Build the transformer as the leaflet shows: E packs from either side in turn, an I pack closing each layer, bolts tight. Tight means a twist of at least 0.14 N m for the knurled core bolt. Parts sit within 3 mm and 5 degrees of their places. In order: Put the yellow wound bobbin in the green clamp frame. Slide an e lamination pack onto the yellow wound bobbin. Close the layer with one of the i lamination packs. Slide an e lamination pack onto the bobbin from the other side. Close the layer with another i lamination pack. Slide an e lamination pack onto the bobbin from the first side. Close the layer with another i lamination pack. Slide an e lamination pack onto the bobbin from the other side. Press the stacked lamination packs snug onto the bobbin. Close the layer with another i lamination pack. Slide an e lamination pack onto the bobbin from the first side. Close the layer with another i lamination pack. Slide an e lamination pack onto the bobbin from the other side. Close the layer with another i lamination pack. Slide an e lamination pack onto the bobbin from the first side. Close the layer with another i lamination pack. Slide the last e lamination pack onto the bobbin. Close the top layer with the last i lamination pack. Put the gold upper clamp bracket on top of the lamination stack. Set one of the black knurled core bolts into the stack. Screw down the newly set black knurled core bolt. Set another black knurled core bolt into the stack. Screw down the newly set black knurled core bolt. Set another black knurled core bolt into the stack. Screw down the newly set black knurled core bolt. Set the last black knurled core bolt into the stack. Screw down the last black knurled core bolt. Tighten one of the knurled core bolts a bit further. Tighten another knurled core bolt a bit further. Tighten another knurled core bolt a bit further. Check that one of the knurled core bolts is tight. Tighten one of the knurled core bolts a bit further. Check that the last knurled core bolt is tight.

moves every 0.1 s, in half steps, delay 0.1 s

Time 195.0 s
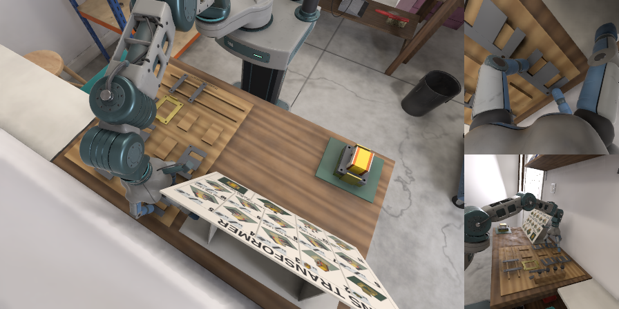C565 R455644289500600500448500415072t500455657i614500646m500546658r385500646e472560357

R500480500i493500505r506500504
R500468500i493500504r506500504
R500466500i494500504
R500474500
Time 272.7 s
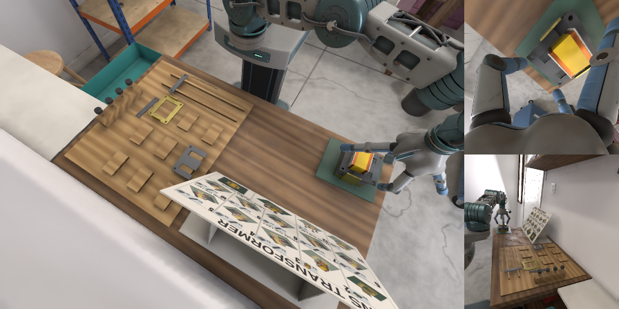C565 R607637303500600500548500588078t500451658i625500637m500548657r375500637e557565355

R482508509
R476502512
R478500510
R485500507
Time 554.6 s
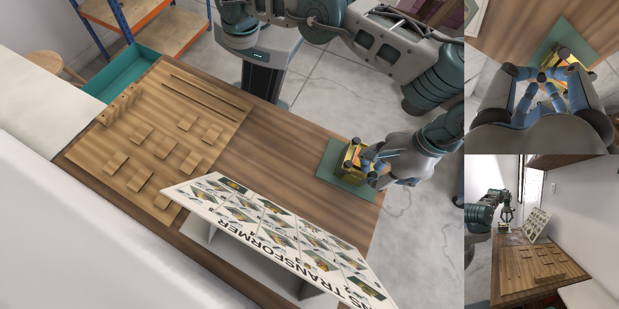C565 R593629299500600500550500587026t500477657i523500657m500523657r478500657e548563354

R500502500500382500500e500504500
R500504500500386500500
R500504500500422500500
hold
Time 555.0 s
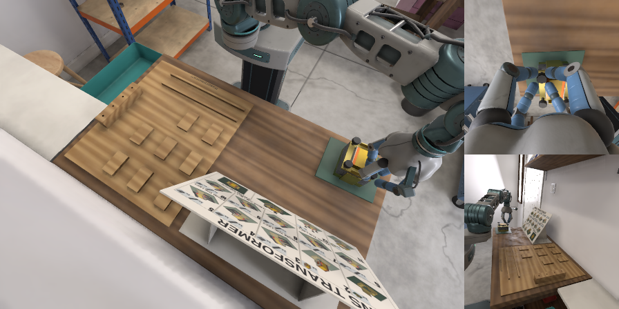C565 R593630299500600500466500594026t500477657i523500657m500523657r478500657e548563354

R500500500500494500500
hold
hold
Rt500503500i497500500m500496500r503500500
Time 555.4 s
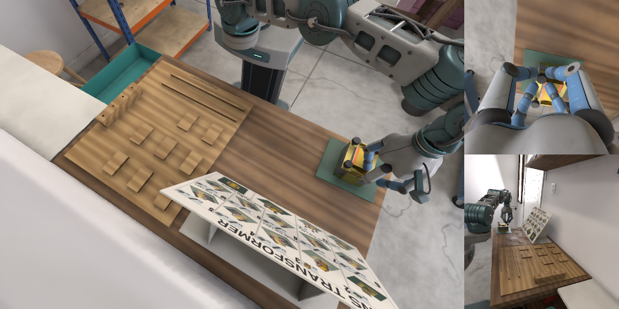C565 R593630298500600500453500588026t500477657i523500657m500523657r478500657e548563354

Rt500505500i495500500m500495500r505500500
Rt500505500m500495500
Rt500505500i495500500m500495500r505500500
Rt500501500i498500500m500500499r501500500
Rt500506497i490500495m500489495r510500495
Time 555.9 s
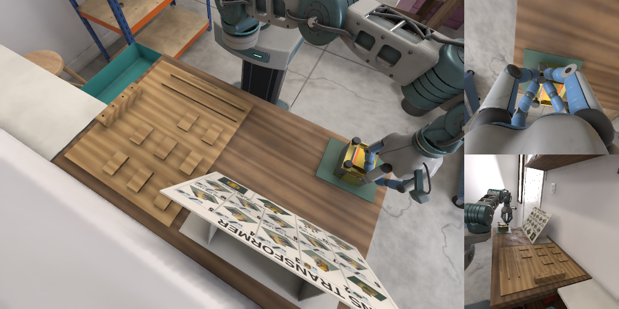C565 R593630298500600500453500588018t500482658i519500658m500519658r482500658e548563354

R498500501500502500500t500514492i479500488m500478487r521500487
R498500501500530500500t500520488i470500480m500469480r531500480
R501500502500566500500r529500481e498504501
R501506502500584500500t500511494i481500488m500480488r520500488
R501508502500588500500t500512493i480500487m500479487r521500487
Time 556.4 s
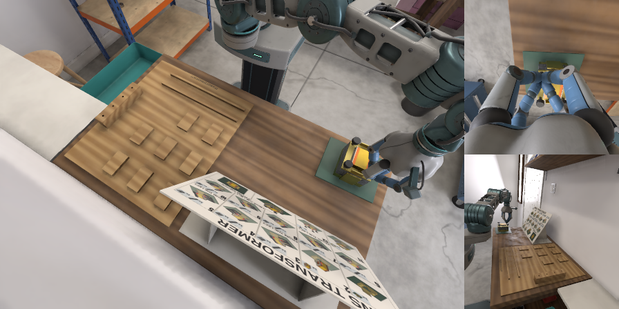C565 R593629299500600500475500597003t500489654i511500654m500511654r489500654e548563354

R500508500500588500500i479500486m500478486r522500486
R500508500500588500500t500513492i478500485m500477485r523500485
R500508500501590502500
R500508500501590502500e503508500
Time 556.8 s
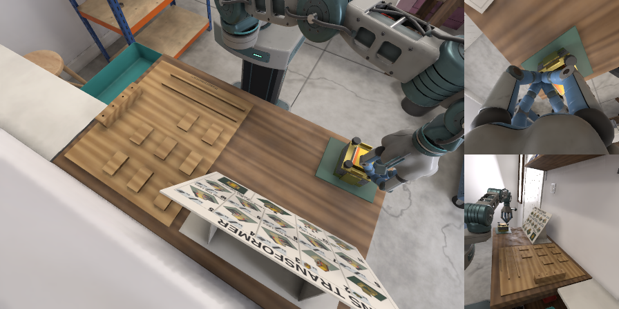C565 R593629299500600499546500589003t500489654i511500654m500511654r489500654e548561355

R500508500500590500500e500506500
R501508502500590500500
R501508502502588499500
R501508502503588500500
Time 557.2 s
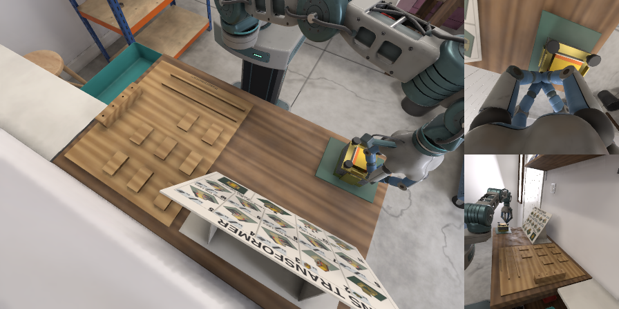C565 R593629299500600499588500548003t500489654i511500654m500511654r489500654e548562355

R500508500501588502500
R501508502501590502500e503504500
R500508500500590500500
R500508500500588500500
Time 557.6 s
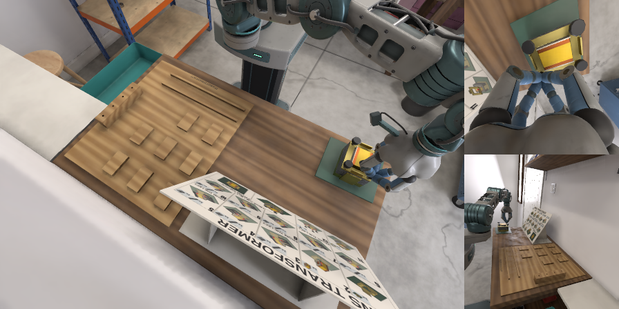C565 R593629299500600500599500485003t500489654i511500654m500511654r489500654e548561355

R500508500500590500500
R500508500502590499500
R500508500503590500500
R502508499503588500500
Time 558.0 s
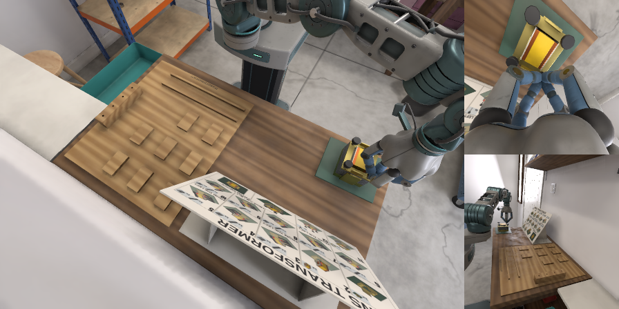C565 R593629299500600499569499427003t500489654i511500654m500511654r489500654e548559355

R500508500500588500500e502502499
R500508500500590500500e497502503
R500508500500590500500e500502500
R500508500502590499500
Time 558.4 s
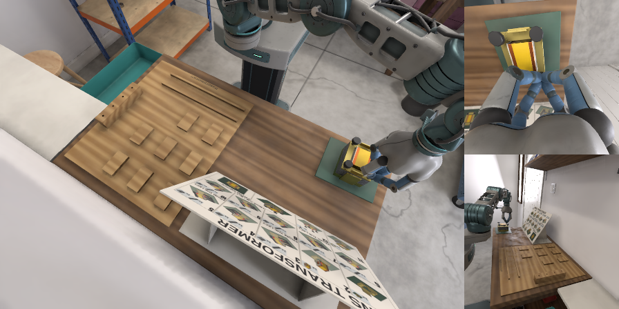C565 R593629299500600499510500401003t500489654i511500654m500511654r489500654e548559355

R500508500502590499500
R500508500500590500500
R500508500500590500500
R500508500502590499500
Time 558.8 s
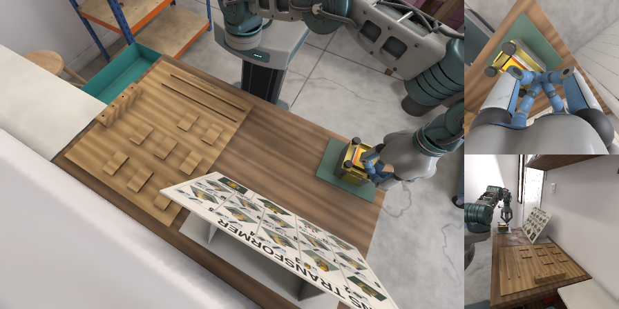C565 R593629299500600500440499420003t500489654i511500654m500511654r489500654e549557355

R500508500502590499500e497504497
R500506500500590500500
R501506502500590500500
R501506502500592500500
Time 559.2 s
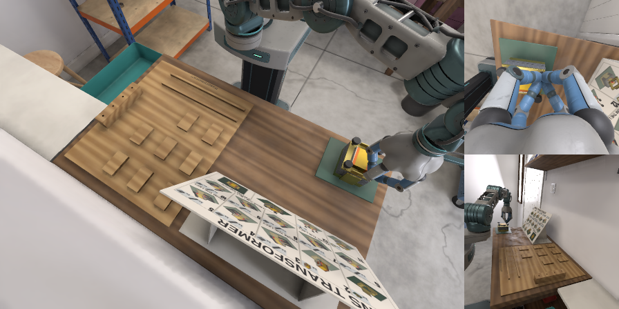C565 R593629299500600500406500465003t500489654i511500654m500511654r489500654e549557355

R501506502500592500500
R501506502500588500500
R501506502500562500500
hold
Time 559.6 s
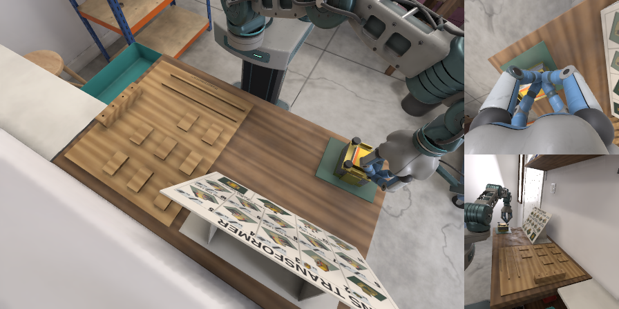C565 R593629299500600500404500529003t500489654i511500654m500511654r489500654e549555355

R501506502500508500500
R500500500500498500500
hold
hold
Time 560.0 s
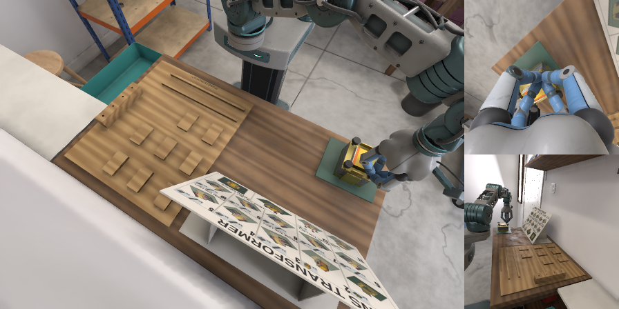C565 R593629299500600500408500538003t500489654i511500654m500511654r489500654e549555355

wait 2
Rt500512493i480500486m500479486r521500486
Rt500504498i490500494m500490494r510500494
Rt500493502i505500501m500505501r495500501
Rt500489503i511500503m500511503r489500503
Ri511500503m500512503r488500503
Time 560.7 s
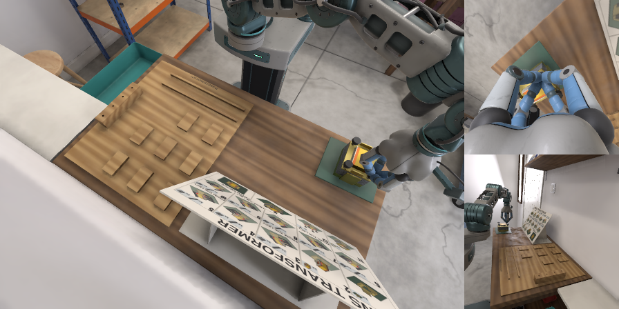C565 R593629299500600500408500538004t500488654i512500654m500512654r489500654e549555355

Rr492500503
Rm500504501
hold
R500494500
